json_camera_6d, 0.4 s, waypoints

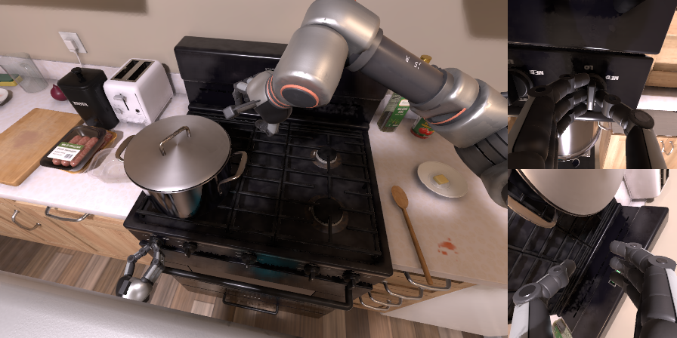R 1 -131 517, -30 -3 95, -44 -88 -16, 45, tips 0 -32 145, 23 30 146, 0 31 147, -23 31 146. L -312 246 704, 18 -77 61, -98 -15 11, 8, tips 0 12 145, 23 -13 147, 0 -14 147, -23 -13 147. Camera 1554, 0 -62 -78
{"right": {"position": [0.001, -0.131, 0.517], "rotation": [-0.849, 0.467, -0.248, -0.438, -0.884, -0.164], "gripper": 0.045, "thumb": [0.000, -0.032, 0.145], "index": [0.023, 0.030, 0.146], "middle": [0.000, 0.031, 0.147], "ring": [-0.023, 0.031, 0.146]}, "left": {"position": [-0.312, 0.246, 0.704], "rotation": [-0.002, 0.623, 0.782, -0.983, -0.146, 0.113], "gripper": 0.008, "thumb": [0.000, 0.012, 0.145], "index": [0.023, -0.013, 0.147], "middle": [0.000, -0.014, 0.147], "ring": [-0.023, -0.013, 0.147]}}

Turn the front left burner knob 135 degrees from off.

{"right": {"position": [0.024, -0.138, 0.523], "rotation": [-0.866, 0.443, -0.230, -0.417, -0.895, -0.155], "gripper": 0.045, "thumb": [0.000, -0.031, 0.145], "index": [0.023, 0.031, 0.146], "middle": [0.000, 0.031, 0.146], "ring": [-0.023, 0.030, 0.146]}, "left": {"position": [-0.312, 0.246, 0.705], "rotation": [0.277, 0.642, 0.715, -0.943, 0.038, 0.331], "gripper": 0.000, "thumb": [0.000, -0.010, 0.132], "index": [0.023, 0.001, 0.141], "middle": [0.000, 0.000, 0.141], "ring": [-0.023, 0.002, 0.141]}}
